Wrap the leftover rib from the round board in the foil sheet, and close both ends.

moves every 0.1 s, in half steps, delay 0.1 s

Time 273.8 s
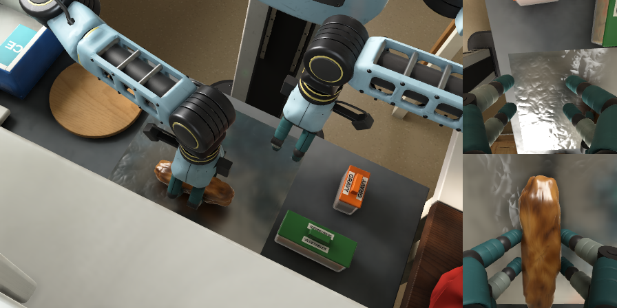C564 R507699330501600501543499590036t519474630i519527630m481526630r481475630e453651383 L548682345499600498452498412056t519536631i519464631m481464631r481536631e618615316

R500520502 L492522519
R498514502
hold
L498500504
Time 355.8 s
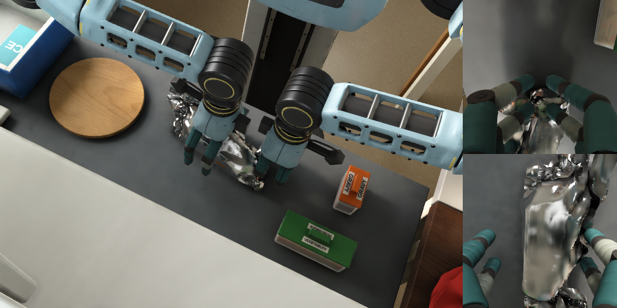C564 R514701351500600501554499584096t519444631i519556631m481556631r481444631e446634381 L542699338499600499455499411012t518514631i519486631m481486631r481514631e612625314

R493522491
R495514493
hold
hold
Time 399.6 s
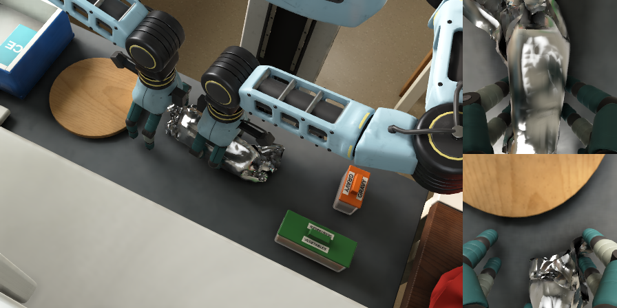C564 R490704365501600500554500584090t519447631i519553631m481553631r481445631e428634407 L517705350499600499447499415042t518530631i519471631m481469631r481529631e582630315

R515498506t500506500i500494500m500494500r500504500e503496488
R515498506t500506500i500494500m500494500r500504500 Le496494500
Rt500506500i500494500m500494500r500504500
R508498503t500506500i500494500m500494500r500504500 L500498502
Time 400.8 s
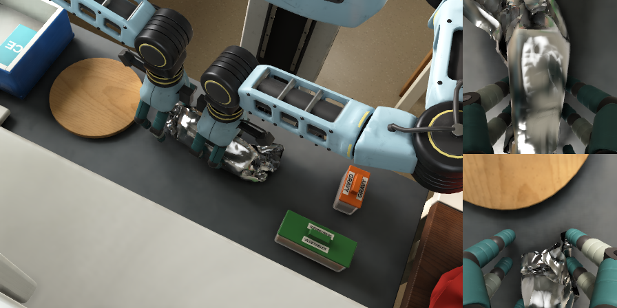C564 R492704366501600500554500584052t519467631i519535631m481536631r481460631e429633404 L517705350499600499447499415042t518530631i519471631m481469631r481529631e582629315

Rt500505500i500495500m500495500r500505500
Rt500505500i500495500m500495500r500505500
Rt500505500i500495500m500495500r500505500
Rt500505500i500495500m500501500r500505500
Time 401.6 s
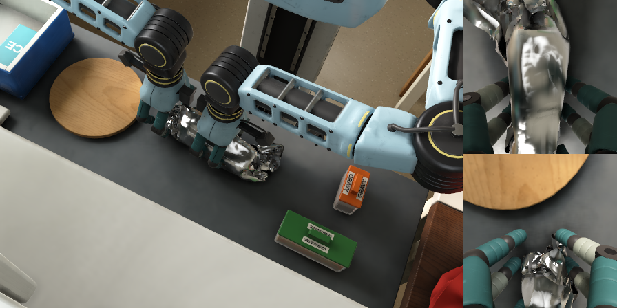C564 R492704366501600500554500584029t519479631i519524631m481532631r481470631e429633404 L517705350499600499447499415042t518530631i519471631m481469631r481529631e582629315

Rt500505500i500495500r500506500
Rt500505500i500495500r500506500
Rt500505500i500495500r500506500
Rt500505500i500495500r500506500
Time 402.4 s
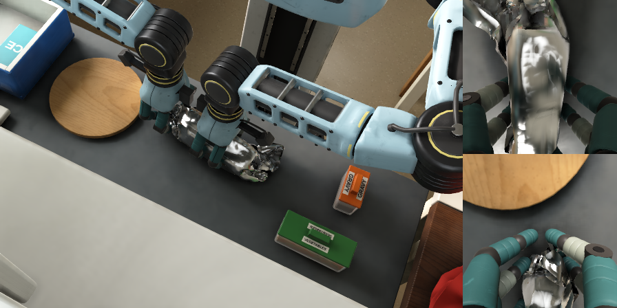C564 R492704366501600500554500584005t519491631i519513631m481533631r481482631e429633404 L517705350499600499447499415042t518530631i519471631m481469631r481529631e582629315

Rt500505500i500495500r500506500
Rt500505500i500495500r500505500
Rt500505500i500495500r500505500
Ri500494500r500506500
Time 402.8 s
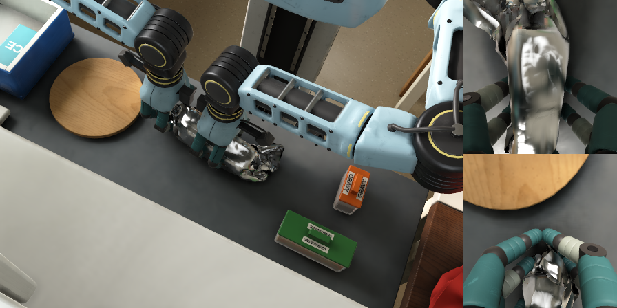C564 R492704366501600500554500584000t519496632i519509632m481533631r481487632e429633404 L517705350499600499447499415042t518530631i519471631m481469631r481529631e582629315

Ri500493499r500506499
Ri500491498r500507499
Ri500491498r500507499
hold
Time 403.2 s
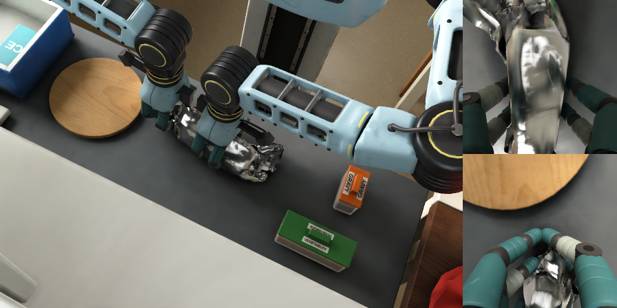C564 R492704366501600500554500584000t519496633i519508633m481533631r481492631e429633404 L517705350499600499447499415042t518530631i519471631m481469631r481529631e582629315

Rr500506500
Rr500506499
Rt500507496i500489495m500495499r500505497
Rt500511495i500483492m500488499r500509495
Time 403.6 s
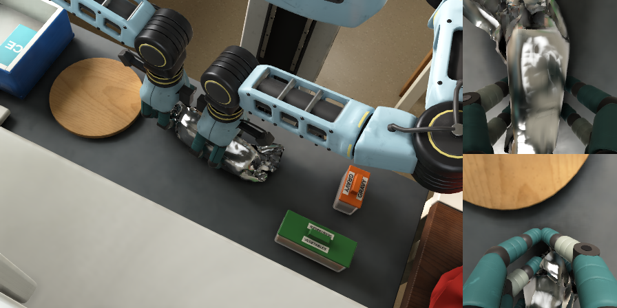C564 R492704366501600500554500584000t519496633i519508634m481533631r481497631e429633404 L517705350499600499447499415042t518530631i519471631m481469631r481529631e582629315

Rt500514493i500477489m500483497r500514492
Rt500515493i500477488m500484497r500513493
Ri500477488m500488497
hold
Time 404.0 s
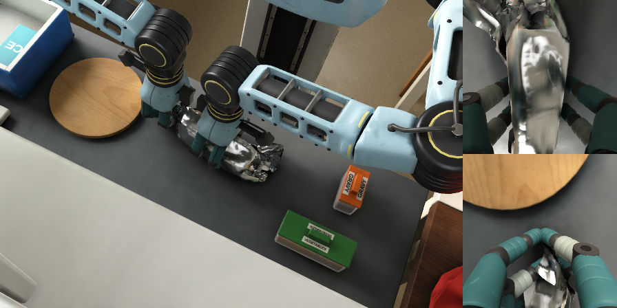C564 R492704366501600500554500584000t519496633i519507633m481522630r481505627e429633404 L517705350499600499447499415042t518530631i519471631m481469631r481529631e582629315

Ri500477488m500492498r500507496
Rr500507496
hold
hold
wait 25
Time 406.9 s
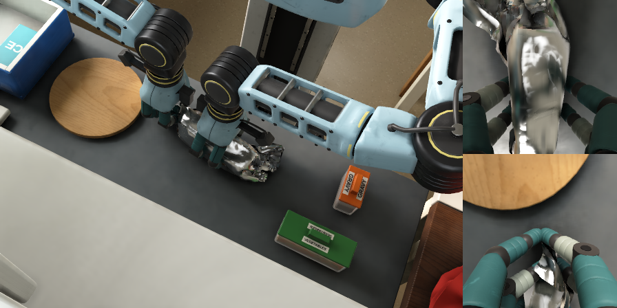C564 R492704366501600500554500584000t519496633i519507634m481521630r481505627e429633404 L517705350499600499447499415042t518530631i519471631m481469631r481529631e582629315

hold
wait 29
Rt500505496i500487493m500497499r500497500
Rt500484500i500511498m500508501r500476505
Rt500470499i500529498m500516501r500460504
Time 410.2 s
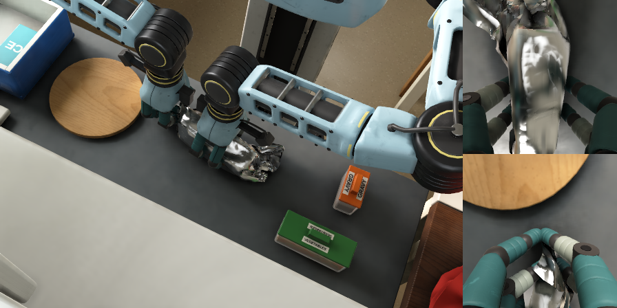C564 R492704366501600500554500584000t519493632i519507632m481522629r481500628e429633404 L517705350499600499447499415042t518530631i519471631m481469631r481529631e582629315

Ri500531499m500516502r500462503
Rt500480499m500511501
hold
hold
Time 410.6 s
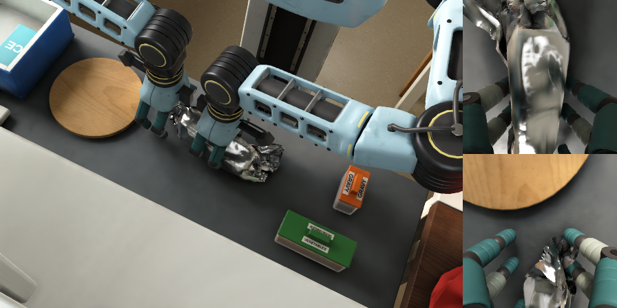C564 R492704366501600500554500584056t519464632i519536632m481537631r481464632e429633404 L517705350499600499447499415042t518530631i519471631m481469631r481529631e582629315

hold
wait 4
R498490504
R495482511
R493470513
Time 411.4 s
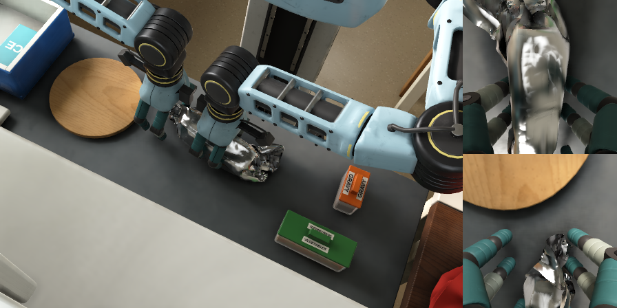C564 R492703366501600500554500584059t519462631i519538631m481538631r481462631e429633404 L517705350499600499447499415042t518530631i519471631m481469631r481529631e582629315

R493464513
R495458511
R495456509
R497456506
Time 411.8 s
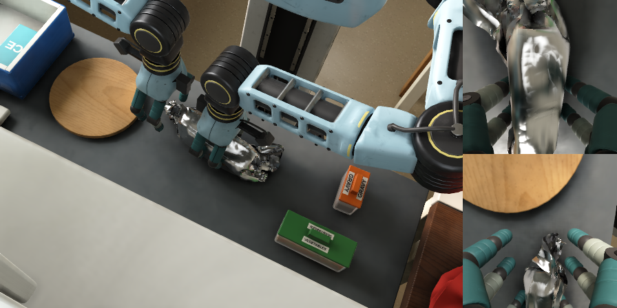C564 R491697368501600500554500584059t519462631i519538631m481538631r481462631e428630407 L517705350499600499447499415042t518530631i519471631m481469631r481529631e582629315

R499460506
R500472504
hold
R502494502
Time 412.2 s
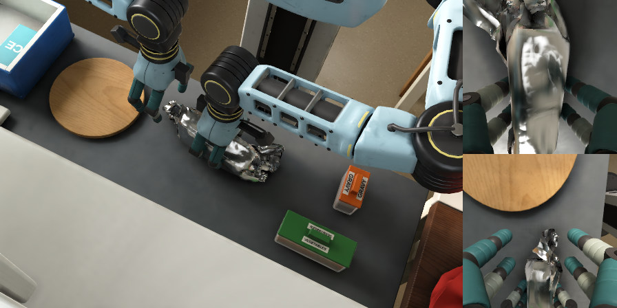C564 R490691368501600500554500584059t519462631i519538631m481538631r481462631e427627408 L517705350499600499447499415042t518530631i519471631m481469631r481529631e582629315

hold
hold
hold
hold
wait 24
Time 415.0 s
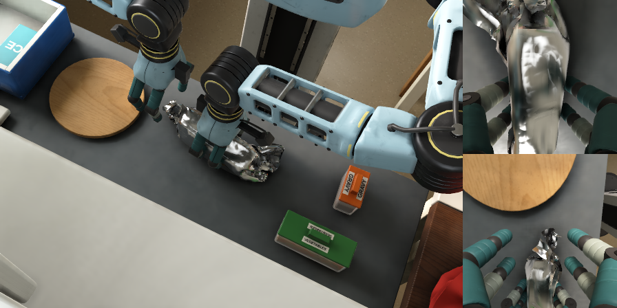C564 R490691368501600500554500584059t519462631i519538631m481538631r481462631e427627408 L517705350499600499447498415042t518530631i519471631m481469631r481529631e582629315

hold
Lm500511498
hold
Lt500493498i500510498
Lr500490498
Lt500492499
Lt500491499i500512498m500513498r500488498
Li500513497m500514497r500487497
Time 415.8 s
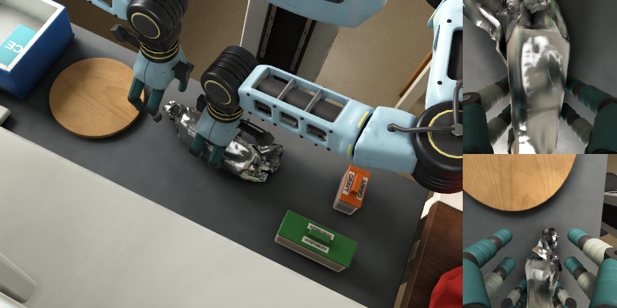C564 R490691368501600500554500584059t519462631i519538631m481538631r481462631e427627408 L517705350499600499447498415042t518530631i519471631m481469631r481529631e582629315

hold
Li500511498m500512498r500489498
Lt500492498i500510498m500511498r500490498
Rt500502500i500498500m500498500r500502500 Lt500493498i500509498m500510498r500491498
Rt500512500i500488500m500488500r500512500
Lt500493499m500511498
Rt500512500i500488500m500488500r500512500 Lt500492499i500511498m500512498r500489498
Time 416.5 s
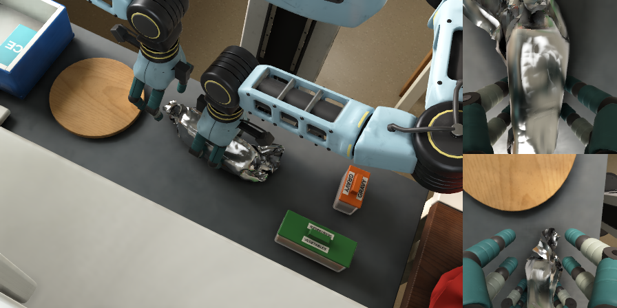C564 R490691368501600500554500584043t519471632i519530632m481530631r481470632e427627408 L517705350499600499447498415043t518530631i519471631m481469631r481529631e582629315

Rt500513500i500487500m500487500r500513500 Lt500491499i500512498m500513498r500488498
Rt500513500i500487500m500487500r500513500
Rt500507500i500487500m500488500r500513500 Lt500492499i500511498r500489498
Rt500506499i500493499m500494499r500506499 Lt500493499i500510498m500511498r500491498
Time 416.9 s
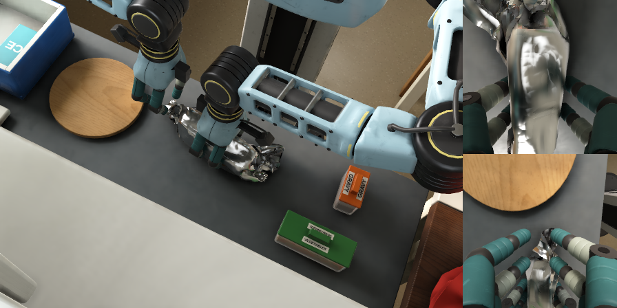C564 R490691368501600500554500584017t519484632i519518632m481517631r481483632e427627408 L517705350499600499447498415042t519530631i519471631m481469631r481528631e582629315

Rt500503499i500497499 Lt500494498i500508498m500510498r500492498
Rt500507498i500494497m500494497r500506497 Lt500495499m500509499r500493499
Rt500501500i500498500m500499500r500502500 Li500507499m500508499
Rt500503499i500493498m500493498r500507498 Lt500494499i500509498m500510498r500492498
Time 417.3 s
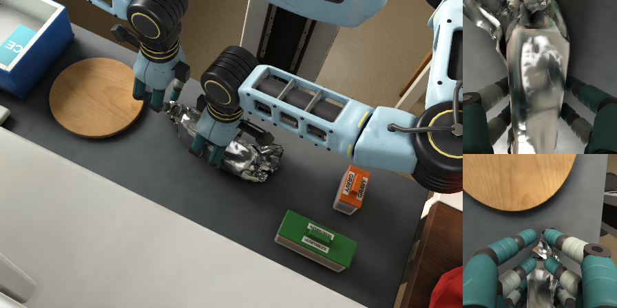C564 R490691368501600500554500584003t519491630i519510630m481511630r481490630e427627408 L517705350499600499447498415043t519530631i519471631m481469631r481529631e582629315

Rt500506497i500488496m500489496r500511496 Lt500493499i500510498m500511498r500491498
R504502504t500499501i500502501m500501501r500498501
R507506509
R509512509
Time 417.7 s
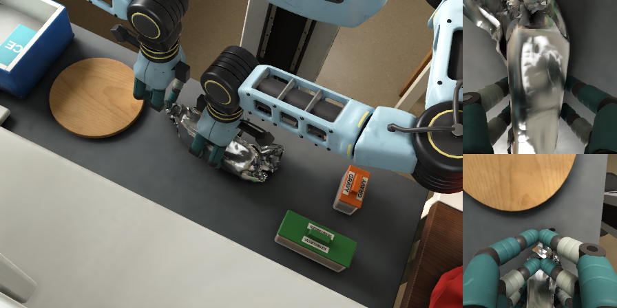C564 R491691369501600500554500584002t519490631i519508630m481509630r481491630e427627408 L517705350499600499447499415043t519530631i519471631m481469631r481529631e582629315

R509518507r500498501
R506522503
R506526501 Li500509498
R506528501
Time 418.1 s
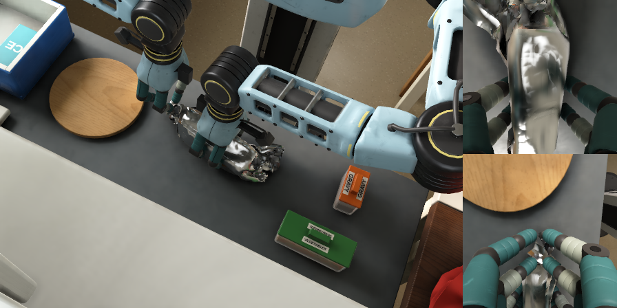C564 R491694369500600500554500584005t519489631i519511631m481511631r481489631e427629408 L517705350499600499447498415043t519530631i519471631m481469631r481529631e582629315

R506528501
R504528500
R504528500
R504526500 Lm500510498
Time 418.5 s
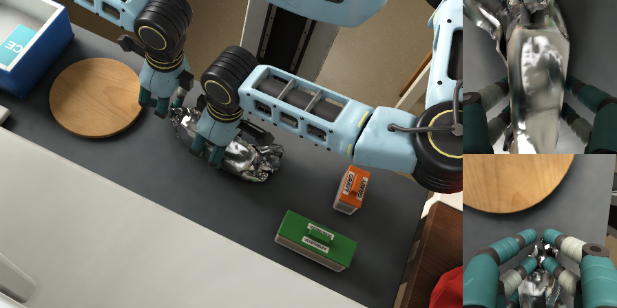C564 R492700369500600500554500584005t519489631i519511631m481511631r481489631e428632407 L517705350499600499447498415043t519530631i519471631m481469631r481529631e582629315

R506524499
R506516499
R504510500m500500501
hold
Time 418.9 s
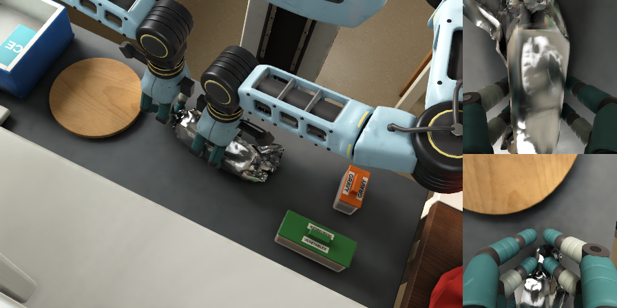C564 R493703369501600500554500584005t519489631i519511631m481511631r481489631e428633406 L517705350499600499447498415043t519530631i519471631m481469631r481529631e582629315

hold
hold
hold
hold
hold
Rm500500499
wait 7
R502490502
R500480502 Lt500500501i500501500m500503500r500499500
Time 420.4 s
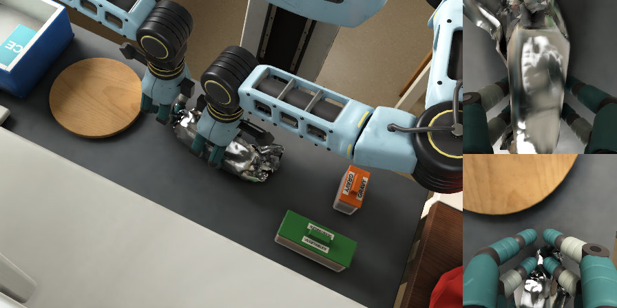C564 R493703369501600500554500584005t519489631i519511631m481511631r481489631e429633406 L517705350499600499447498415043t519530631i519471631m481469631r481529631e582629315

R498470502 Lt500515502i500485502m500487502r500515502
R496464502 L502496502t500526500i500473500m500475500r500527500
R496460500 L502488502t500525498i500473499m500475499r500527499
R496460502 L502476502t500514498
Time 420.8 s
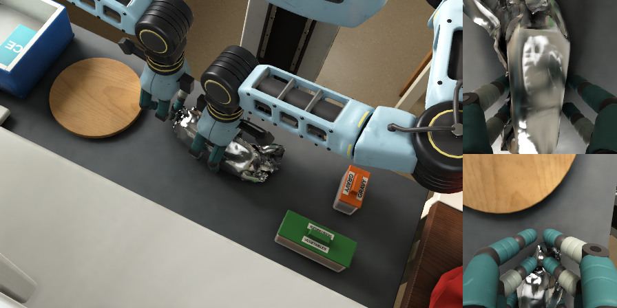C564 R492699369501600500554500584005t519489631i519511631m481511631r481489631e428632407 L517705350499600499447498415068t519544633i519460633m481459633r481540633e582629315

R496462502 L502466502
R498462504 L502458502
R499466506 L502454502
R498468504 L502452500
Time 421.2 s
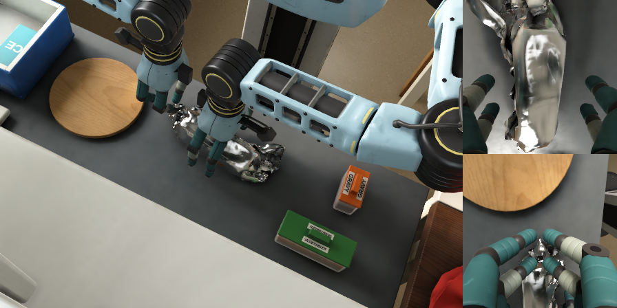C564 R491692369501600500554500584005t519489631i519511631m481511631r481489631e427628408 L517700350499600499447498415099t519558631i519443631m481443631r481558631e583626315

R496474504 L502452500
R494480503 L504454500
R492486503 L504458502
R490488501 L504462504
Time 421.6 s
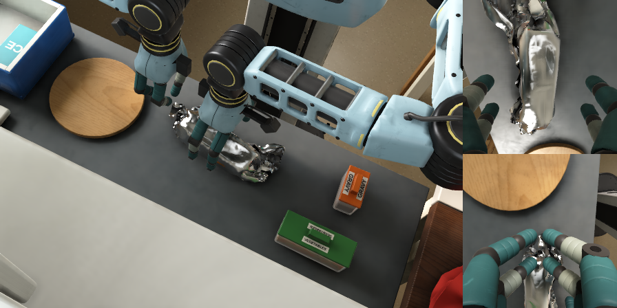C564 R490688370501600500554500584005t519489631i519511631m481511631r481489631e426627410 L517692350499600499447498415099t519558631i519442631m481442631r481558631e584623314

L502474504
L502486502
hold
hold
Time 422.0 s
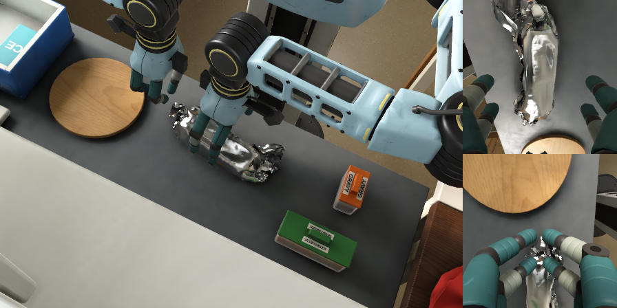C564 R489687370501600500554500584005t519489631i519511631m481511631r481489631e426626411 L518688350499600499447498415099t519558631i519442631m481442631r481558631e584621314

hold
R498496504495500493500t500494500i500506500m500506500r500494500 L519496494503500506500t500506500i500494500m500494500r500505500
R493494507492500485500t500482500i500518500m500518500r500483500 L536492484506498513500t500508500i500492500m500491500r500508500
R489494507489498477500t500472500i500528500m500528500r500472500 L551488474510498519500m500493500
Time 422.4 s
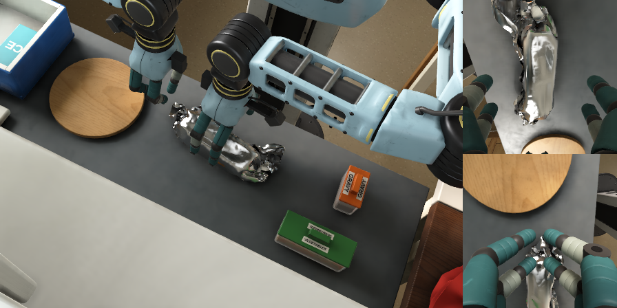C564 R489687370502600499554500584012t519486631i519514631m481514631r481486631e426626411 L519688349498600499447498415106t519561631i519439631m481439631r481561631e585621314

R489492507487498473500t500465500i500536500m500535500r500464500 L557486471513498523500t500503500
R487494508484498470500t500463500i500539500m500539500r500461500 L561486469513498527500
R485494508484498468500t500473499i500530499m500530499r500470499 L563488469513498529500
R485496508484498466500m500518499 L563490469516498532500
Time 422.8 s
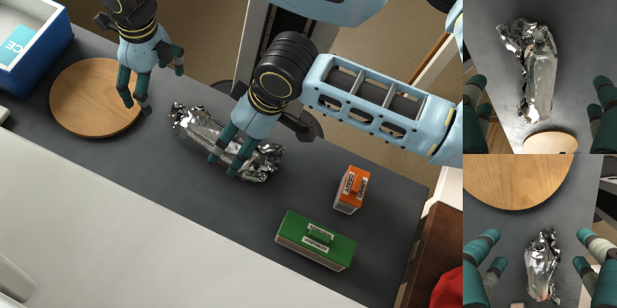C564 R487686371518598492553497585095t519443633i519554633m481554632r481446633e423627425 L527686345484599506448497415112t519566631i519434631m481434631r481566631e603622313

R487498508482500466500t500495499 L561492469518500532500
R487498506482500464500 L559494469518500534500
R487500506482500464500 L555496470518500536500
R487500506482500464500 L551498472518500536500
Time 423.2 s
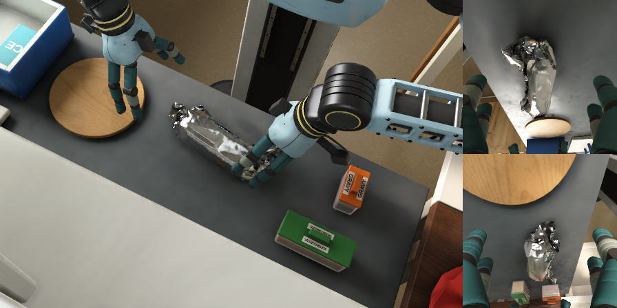C564 R485686372537591483551495586112t518434631i519566631m481566631r481434631e423626441 L536684340466593515449495414112t519566631i519434631m481434631r481566631e627625320

R487502506482500464500 L549498472518500536500
R489502505482502466500 L545500475516500536500
R488502503484502466500 L542500477516498534500
R490502503484500470500 L536502480516498534500
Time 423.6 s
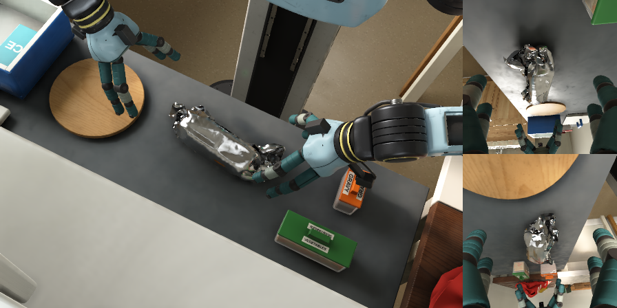C564 R483686372556579474550493586112t518434631i519566631m481566631r481434631e426625455 L544684336446580525450493413112t519566631i519434631m481434631r481566631e648626335

R490504503487500471500 L532502482516500532500
R492504503487500473500 L526502483514500531500
R494506503489502477500 L522500485511500527500
R496504502492502485500 L515500490
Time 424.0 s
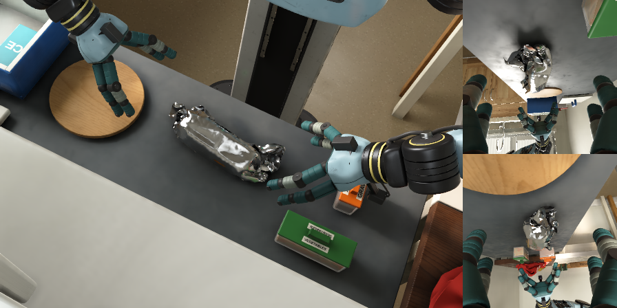C564 R482687372567567469549491587112t518434631i519566631m481566631r481434631e427624458 L548684333433567531452492413112t519566631i519434631m481434631r481566631e654626343

R500502502495500493500
R500500502
L500500502500500502500
hold
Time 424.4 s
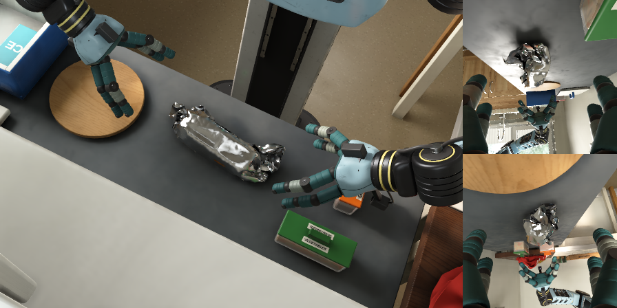C564 R482687372570564467549491587112t518434631i519566631m481566631r481434631e427624459 L549684332430564531453491412112t519566631i519434631m481434631r481566631e655625344

hold
L502498502
hold
hold
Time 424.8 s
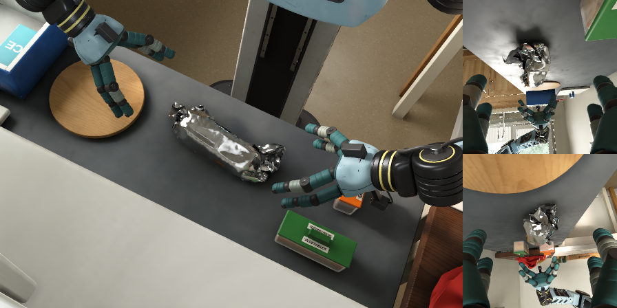C564 R482687372570564467548491587112t518434631i519566631m481566631r481434631e427624459 L549684332430564531453491412112t519566631i519434631m481434631r481566631e655625344

hold
hold
hold
hold
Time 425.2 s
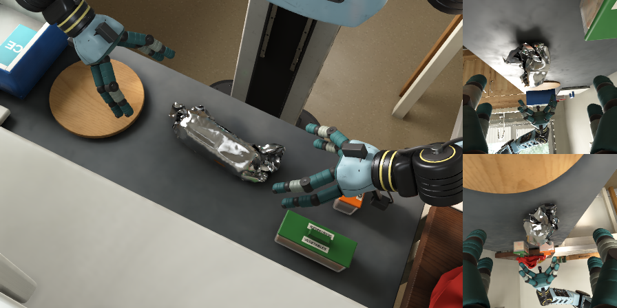C564 R482687372570564467548491587112t518434631i519566631m481566631r481434631e427624459 L549684332430564531453491412112t519566631i519434631m481434631r481566631e655625344

done
